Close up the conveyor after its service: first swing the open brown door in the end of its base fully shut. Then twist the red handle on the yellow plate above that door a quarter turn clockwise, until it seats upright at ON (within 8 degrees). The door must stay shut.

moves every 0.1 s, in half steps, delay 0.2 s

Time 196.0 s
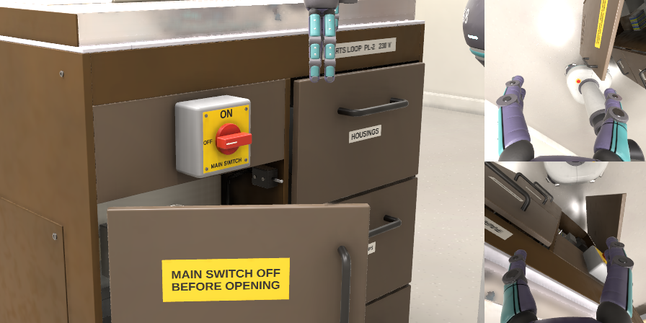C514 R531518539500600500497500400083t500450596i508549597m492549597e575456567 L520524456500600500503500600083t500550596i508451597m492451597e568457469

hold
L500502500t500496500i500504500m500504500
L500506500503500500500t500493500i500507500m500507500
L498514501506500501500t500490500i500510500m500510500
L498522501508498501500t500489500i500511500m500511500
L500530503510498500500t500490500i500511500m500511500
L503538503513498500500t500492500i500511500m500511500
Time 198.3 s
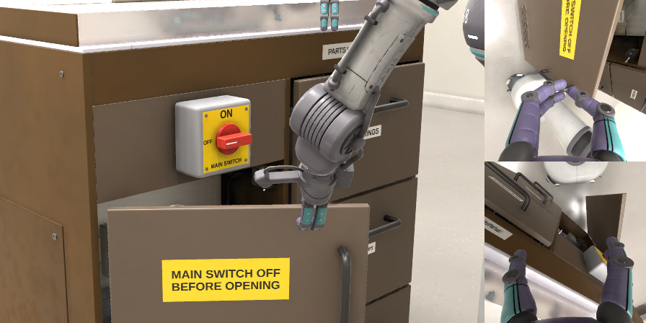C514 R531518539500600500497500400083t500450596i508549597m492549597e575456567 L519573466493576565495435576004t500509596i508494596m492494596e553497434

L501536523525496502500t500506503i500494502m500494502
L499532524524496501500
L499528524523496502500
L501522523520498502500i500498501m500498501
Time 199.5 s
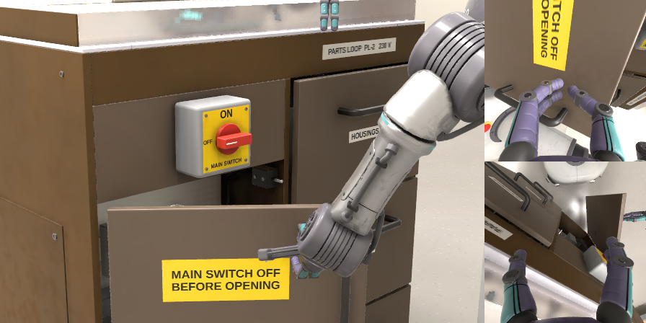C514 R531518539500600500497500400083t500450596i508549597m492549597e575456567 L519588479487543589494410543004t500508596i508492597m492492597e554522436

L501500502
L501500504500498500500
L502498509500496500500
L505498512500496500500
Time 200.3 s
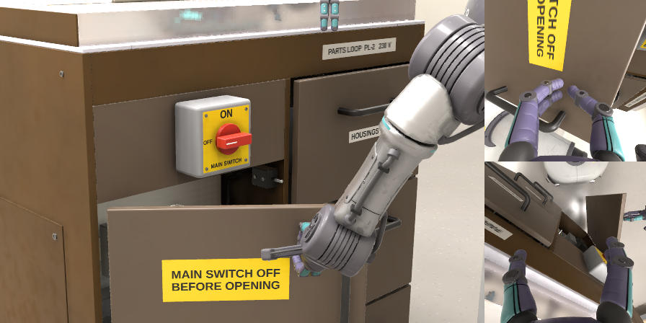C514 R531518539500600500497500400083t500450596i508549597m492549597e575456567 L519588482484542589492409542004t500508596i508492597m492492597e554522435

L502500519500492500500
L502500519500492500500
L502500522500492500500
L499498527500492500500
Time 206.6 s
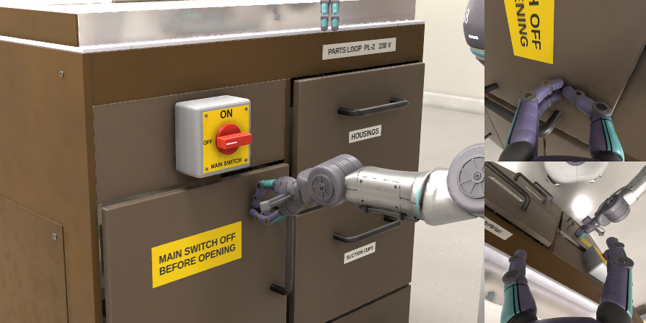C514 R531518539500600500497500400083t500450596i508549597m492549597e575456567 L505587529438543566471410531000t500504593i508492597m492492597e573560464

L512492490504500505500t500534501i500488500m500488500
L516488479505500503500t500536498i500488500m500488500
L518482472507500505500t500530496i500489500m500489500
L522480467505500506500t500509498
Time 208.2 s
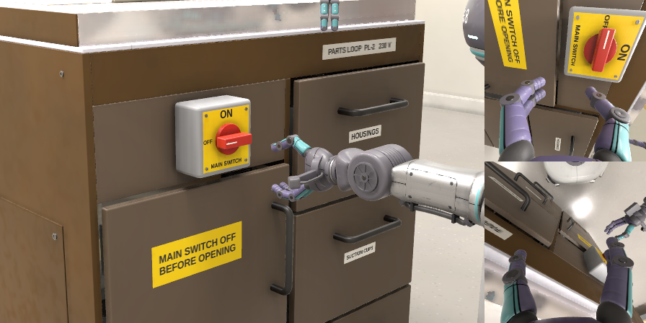C514 R531518539500600500497500400083t500450596i508549597m492549597e575456567 L512563501432514572490401510044t500528596i508473597m492473597e582552433

L479478487509500508500
L480484491508500506500
L482488497506500508500
L483492498505500506500
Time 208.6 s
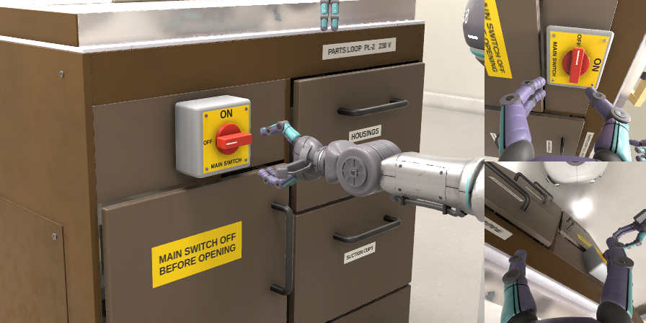C514 R531518539500600500497500400083t500450596i508549597m492549597e575456567 L507558498431506573496400504044t500528596i508473597m492473597e578547431

L487494500505500503500
L490496500504500502500
hold
L497500500501500502500
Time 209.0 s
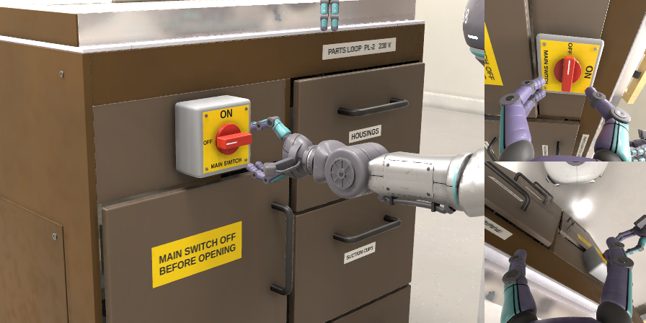C514 R531518539500600500497500400083t500450596i508549597m492549597e575456567 L504557498431501573499400500044t500528596i508473597m492473597e575546431

hold
hold
L501500502
L500500503t500496500i500504500m500504500
L497500505t500495500i500505500m500505500
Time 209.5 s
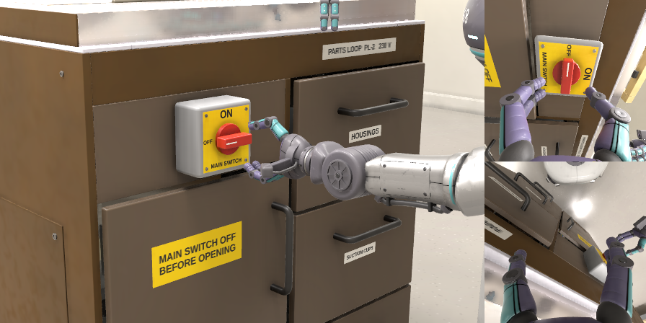C514 R531518539500600500497500400083t500450596i508549597m492549597e575456567 L504557498431500573500400500044t500528596i508473597m492473597e574546431

L494500508i500505500m500505500
L491498508t500495500i500505500m500505500
L488498510t500495500i500505500m500505500
L485500513t500489497i500509498m500509498
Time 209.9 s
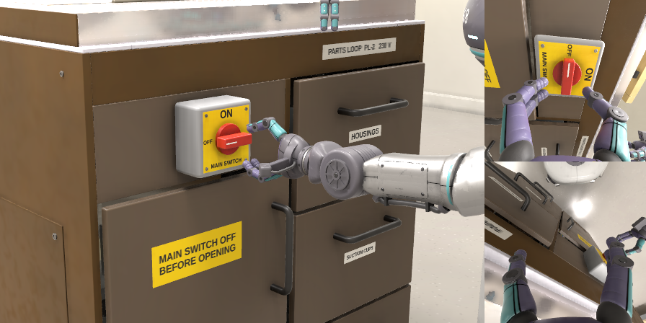C514 R531518539500600500497500400083t500450596i508549597m492549597e575456567 L503557499431500573500400500035t500524596i508477597m492477597e573546433

L486500514498500501500t500499500i500501500m500501500
L486500514t500494499i500505499m500505499
L487500513t500503502i500498501m500498501
L489500512t500502501
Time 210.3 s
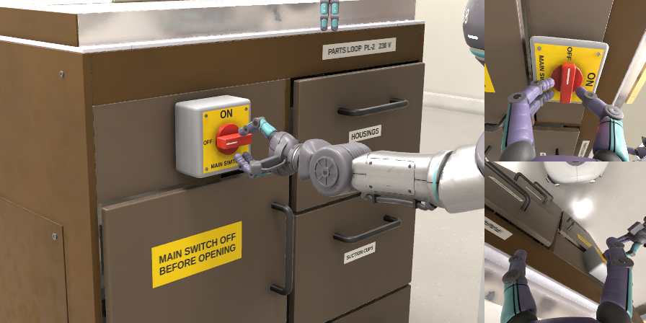C514 R531518539500600500497500400083t500450596i508549597m492549597e575456567 L500557502431500573500400500023t500517595i508483596m492483596e570546435

L492498509
L495498507
hold
L498500501
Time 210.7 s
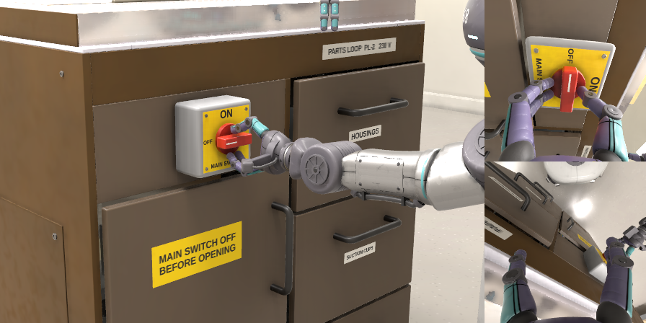C514 R531518539500600500497500400083t500450596i508549597m492549597e575456567 L498557504431500573500400500025t500519596i508482597m492482597e568546437

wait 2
Lt500498500i500502500m500502500
Lt500495500i500505500m500505500
Lt500495500
Lt500495500i500505500m500505500
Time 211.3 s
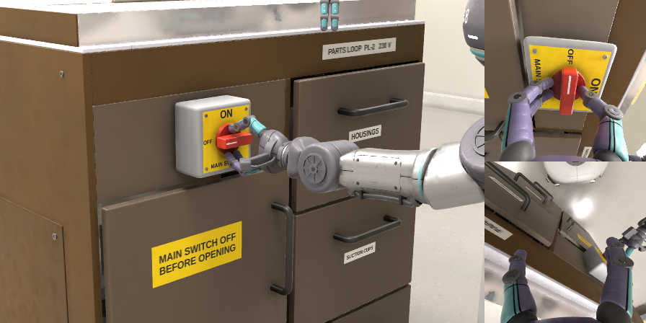C514 R531518539500600500497500400083t500450596i508549597m492549597e575456567 L497557505431500573500400500023t500518596i508483597m492483597e568546438

Lt500495500i500505500m500505500
Lt500499500i500505500m500505500
Li500505500m500505500
Li500506500m500505500
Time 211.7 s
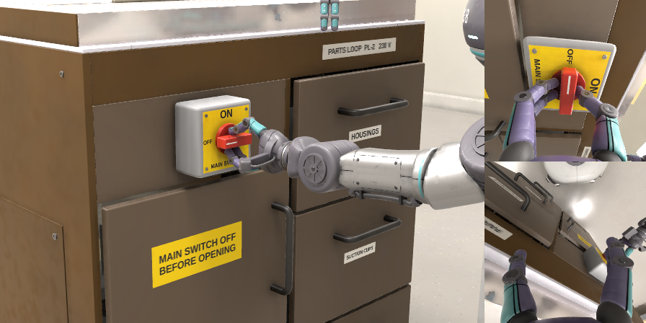C514 R531518539500600500497500400083t500450596i508549597m492549597e575456567 L497557504431500573500400500014t500514597i508489597m492489597e568546438

Li500506500m500506500
Lt500498499i500501499m500502499
Lt500482492i500512494m500512494
Lt500469479i500523485m500522485
Lt500464467i500530477m500529477
Lt500466469m500529478
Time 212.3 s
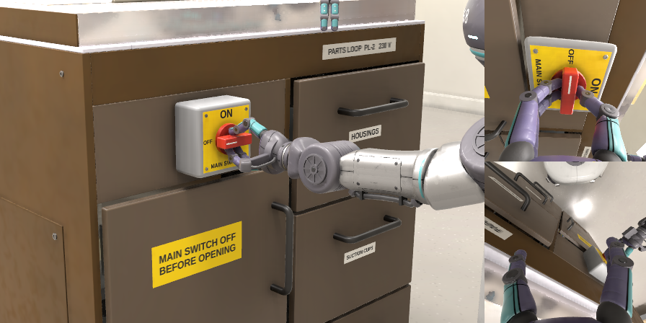C514 R531518539500600500497500400083t500450596i508549597m492549597e575456567 L497557505431500573500400500010t500513596i508492597m492492597e568546438

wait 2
L502500499497500503500
L500500500494500505500
L500500500492500509500
L502500499489500515500
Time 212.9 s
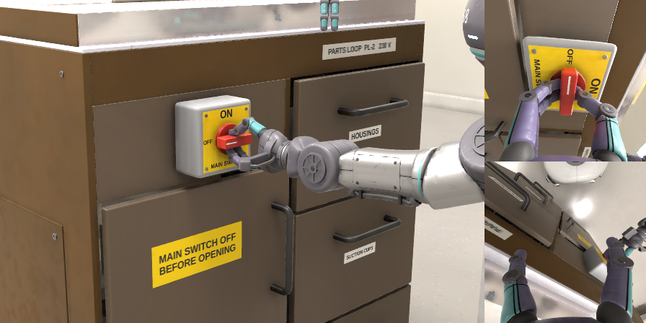C514 R531518539500600500497500400083t500450596i508549597m492549597e575456567 L497557505431501573501400502008t500512595i508493596m492493596e568546438

L502500499486500517500
L502500499484500516500
L502500499481500518500
L502500499481500521500
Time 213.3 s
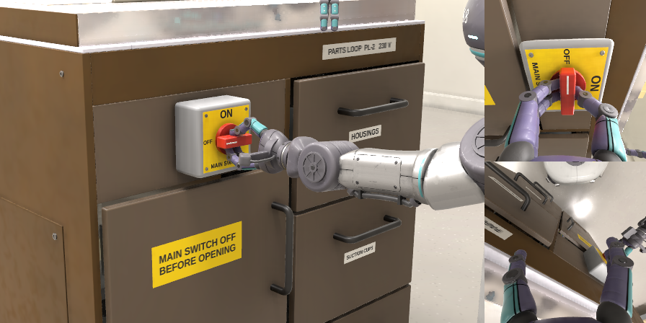C514 R531518539500600500497500400083t500450596i508549597m492549597e575456567 L497557505431500573511401511008t500512595i508492596m492494596e568547438

L502500499481500521500
L502500499479500522500
L502500499479500522500
L502500499481500521500
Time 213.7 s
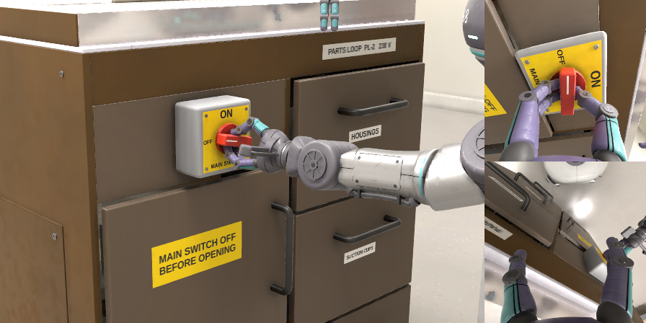C514 R531518539500600500497500400083t500450596i508549597m492549597e575456567 L497557505431501572524406524008t500512595i508492596m492493596e568547438

L502500499481500521500
L500500497479500522500
L500500497479500522500
L502500499481500521500
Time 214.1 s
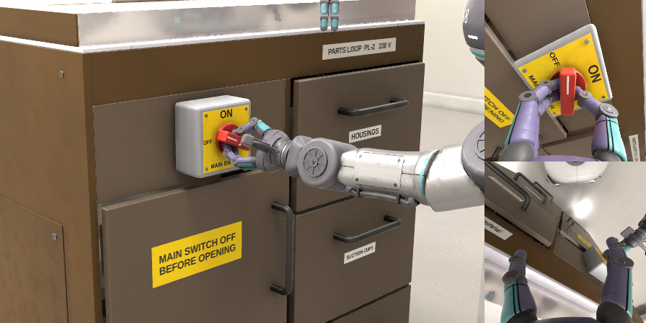C514 R531518539500600500497500400083t500450596i508549597m492549597e575456567 L497557504431500572538415537008t500512595i508492596m492493596e569547438

L502500499481500521500
L502500499481500521500
L502500499479500522500
L502500499478502521500
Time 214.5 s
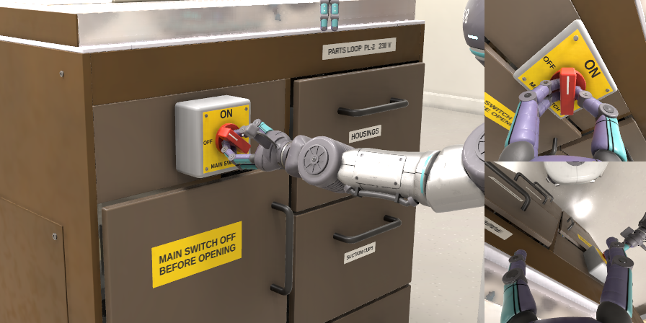C514 R531518539500600500497500400083t500450596i508549597m492549597e575456567 L497557504431500572550428548008t500512595i508492596m492493596e569548439

L502498499480502519500
L502498499481500521500
L502500499481500521500
L503500497481500521500
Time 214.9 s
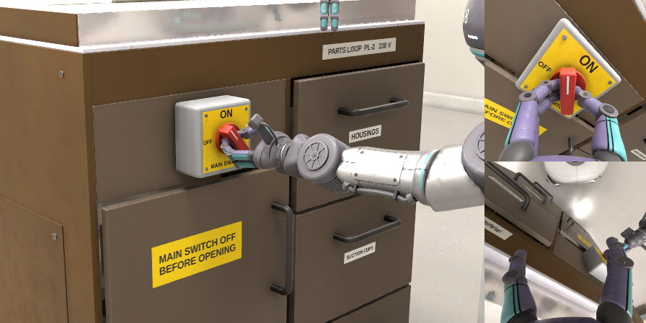C514 R531518539500600500497500400083t500450596i508549597m492549597e575456567 L497556504431501573560444557008t500512595i508492596m492493596e569548438

L503500497479500522500
L502500499479500522500
L502500499481500521500
L502500499481500521500
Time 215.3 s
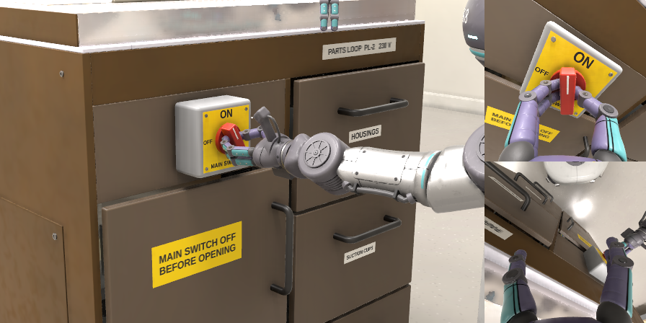C514 R531518539500600500497500400083t500450596i508549597m492549597e575456567 L497556504431500572567463564008t500512595i508492596m492493596e569548439

L502500499483500520500
L502500499483500517500
L502500496484502516500t500467471i500530477
L502500496486502514500
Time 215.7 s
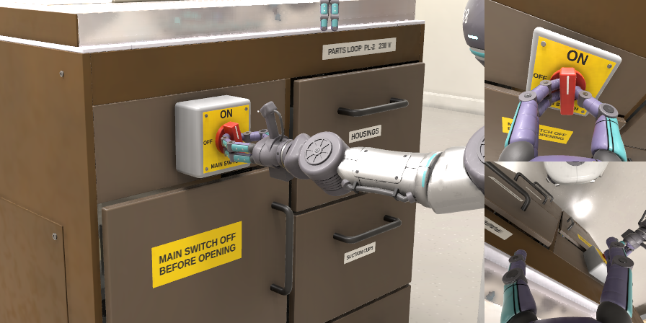C514 R531518539500600500497500400083t500450596i508549597m492549597e575456567 L497556504431500572571482568008t500512595i508492596m492493596e570549439

L502500496487500513500
L502500496489500512500
L502502499492500509500
hold
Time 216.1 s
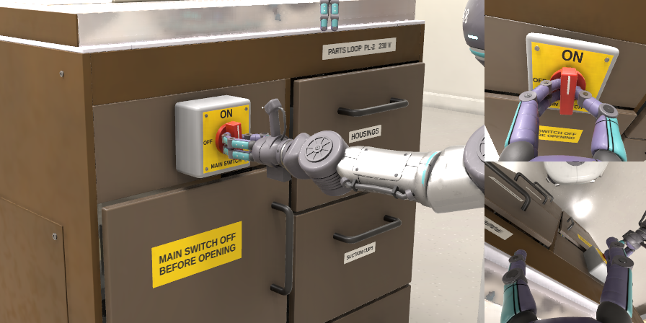C514 R531518539500600500497500400083t500450596i508549597m492549597e575456567 L497556504431500573573496569008t500512595i508493596m492493596e569548439

L503502497498500501500
hold
hold
L500500500
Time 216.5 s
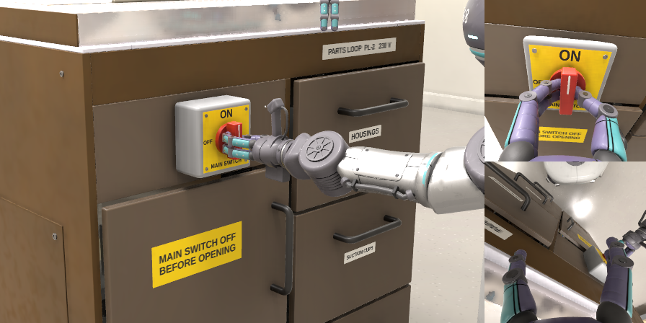C514 R531518539500600500497500400083t500450596i508549597m492549597e575456567 L497556504431500573573500569008t500512595i508493596m492493596e570549439

hold
hold
hold
L500500500
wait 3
Lt500473482i500523485m500522486
Lt500491496i500508497m500507497
Lt500501500i500500501m500500501
Li500499500m500499500
hold
Lt500500499i500499499m500499499
Lt500502500i500497500m500497500
Lt500507500i500490500m500490500
Lt500512501i500484500m500484500
Lt500513500i500479499m500479499
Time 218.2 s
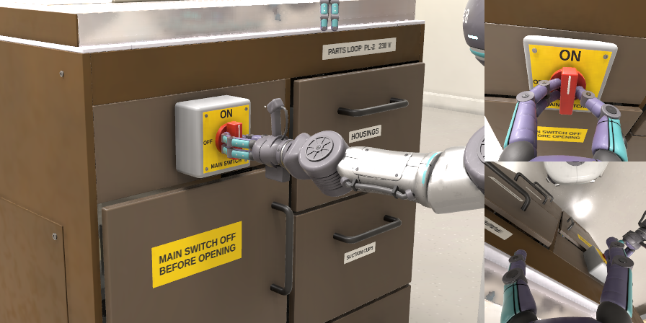C514 R531518539500600500497500400083t500450596i508549597m492549597e575456567 L497556504431500573573500569014t500516595i508490596m492490596e569548439

Lt500513500i500477498m500477498
Lt500512500i500482498m500482498
Lt500512500i500490500m500490500
Lt500512500i500494501m500494501
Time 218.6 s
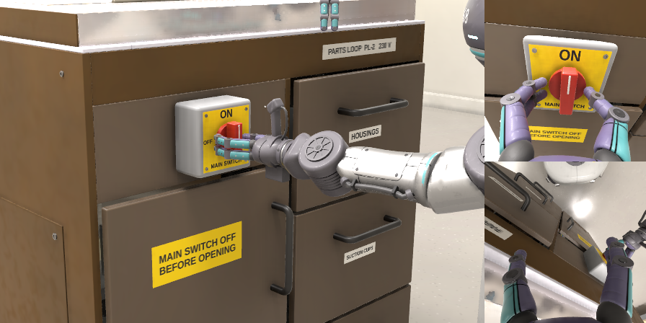C514 R531518539500600500497500400083t500450596i508549597m492549597e575456567 L497556504431500573573500569050t500530596i508469596m492469596e569548439

Lt500512500i500494502m500494502
Lt500512500i500492501m500492501
Lt500508500i500491501m500491501
Li500494500m500494500
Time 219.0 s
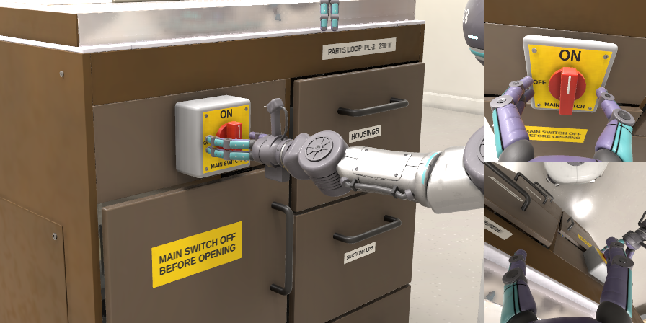C514 R531518539500600500497500400083t500450596i508549597m492549597e575456567 L497556504431500573573500569074t500544596i508458597m492458597e569548439

hold
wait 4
L502500499
L500502497
L500502497
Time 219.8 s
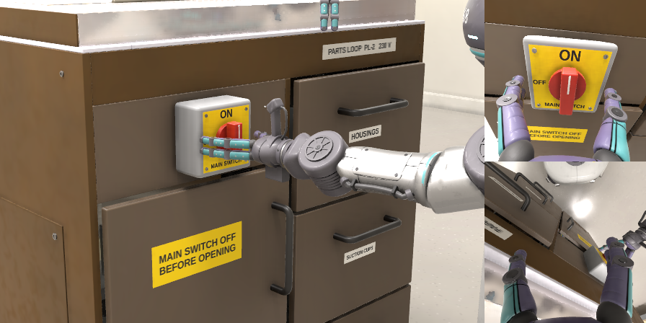C514 R531518539500600500497500400083t500450596i508549597m492549597e575456567 L497556504431500573573500569083t500550596i508451597m492451597e569548439

L503500497
L505498496
L505498493
L508498491
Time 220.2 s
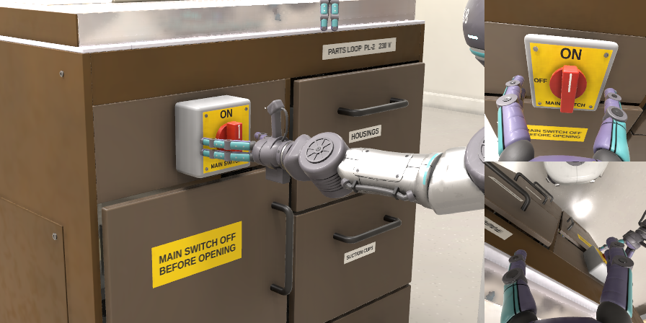C514 R531518539500600500497500400083t500450596i508549597m492549597e575456567 L497557504431500573573500569083t500550596i508451597m492451597e570549438

L512498490
L514498486
L517500480
L522500477
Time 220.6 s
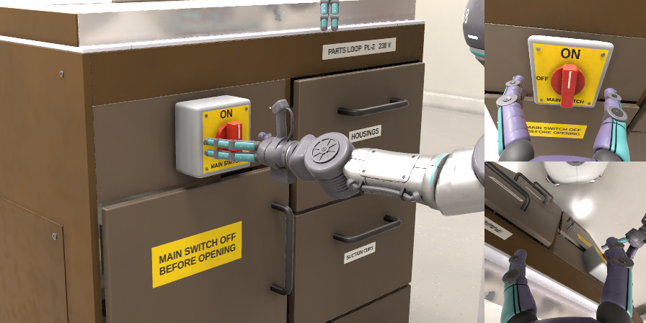C514 R531518539500600500497500400083t500450596i508549597m492549597e575456567 L499556502431500573573500569083t500550596i508451597m492451597e572548436

L524500472
L525498471
L527498470
L528500471
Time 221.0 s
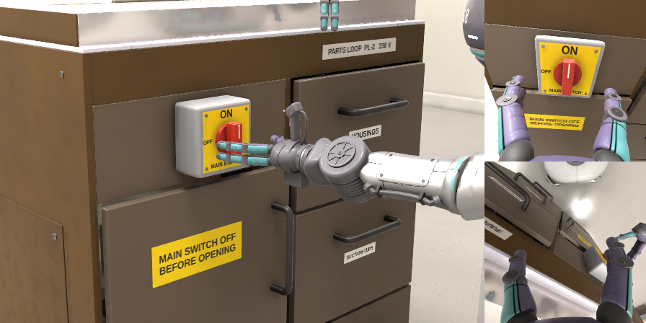C514 R531518539500600500497500400083t500450596i508549597m492549597e575456567 L504556496431500573573500569083t500550596i508451597m492451597e578548431

L528500471
L528500471
L528500471
L525500477
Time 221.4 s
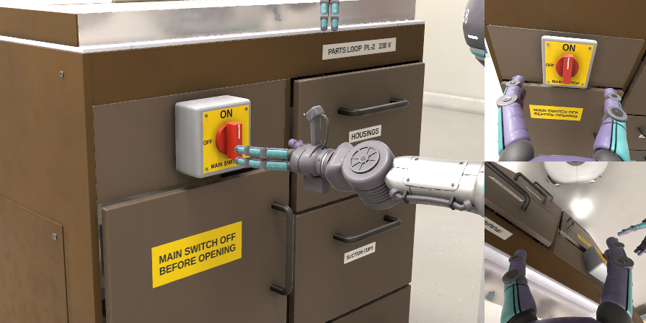C514 R531518539500600500497500400083t500450596i508549597m492549597e575456567 L510556490431500573573500569083t500550596i508451597m492451597e584546426

L520500481
L517500483
L513500487
L510498490
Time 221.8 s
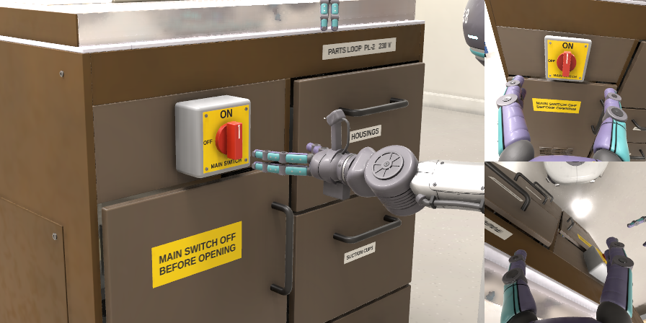C514 R531518539500600500497500400083t500450596i508549597m492549597e575456567 L515556485431500573573500569083t500550596i508451597m492451597e590545423

L506498492
L503498495
L502500496
hold
